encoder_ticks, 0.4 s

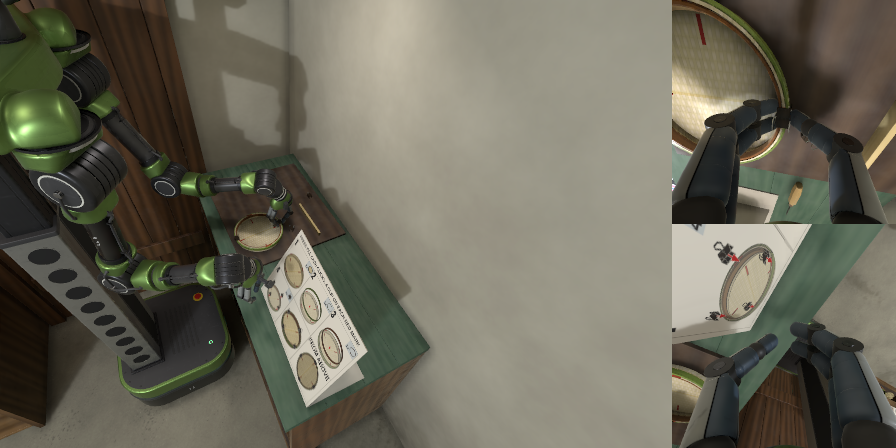R joints 37 -15 131 39 -100 119, 352 -339 98, 0 0 -100, -79 -61 0, 13, tips 0 -15 145, 12 15 147, -12 15 147. L joints -31 20 83 -20 -75 -144, 558 -38 48, -10 -1 -99, 99 8 -10, 9, tips 0 13 144, 12 -14 146, -12 -14 146. Torso joints 636. Base. Camera 253 -890 1035, 38 56 -74, 88 -47 10
2464,1883,3534,2487,909,3397,13,0,-15,145,12,15,147,-12,15,147,1691,2270,2998,1820,1193,413,9,0,13,144,12,-14,146,-12,-14,146,636,0,0,2048

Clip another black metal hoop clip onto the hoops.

2464,1882,3534,2487,909,3397,14,0,-16,146,12,15,146,-12,15,147,1691,2270,2988,1820,1202,416,12,0,15,144,12,-16,146,-12,-16,146,636,0,0,2048
